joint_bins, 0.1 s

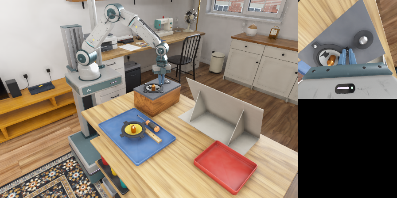R joints -32 35 1 94 0 51 59, 520 317 159, 1 0 -100, 44 90 0, 8. Torso joints 554. Base. Camera 1314 -454 718, -65 54 -53, 64 77 0

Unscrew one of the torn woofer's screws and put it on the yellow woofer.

135 128 138 128 120 128 92 16 128 128 128 128
